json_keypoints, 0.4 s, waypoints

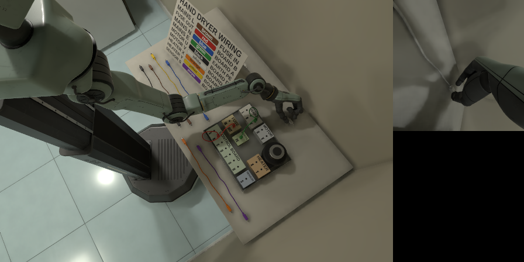R 740 41 909, 27 -67 -69, 93 37 0, 9, tips 19 36 149, 21 76 150, 8 53 89, -14 49 80. Base. Camera 396 -329 2045, -7 28 -96, 100 -3 -8
{"arm": {"points": [707.3, 120.9, 992.3, 726.1, 35.1, 909.1, 753.3, 46.1, 909.2], "thumb": [19.2, 35.9, 148.8], "index": [21.2, 76.2, 149.8], "middle": [8.2, 52.5, 89.1], "ring": [-13.6, 48.6, 79.7]}, "base": [0.0, 0.0, 0.000]}

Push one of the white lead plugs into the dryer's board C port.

{"arm": {"points": [706.8, 119.9, 979.1, 729.2, 35.8, 895.7, 750.0, 44.2, 895.8], "thumb": [19.2, 40.9, 148.8], "index": [21.2, 72.2, 149.8], "middle": [8.1, 52.6, 89.2], "ring": [-13.6, 48.6, 78.9]}}
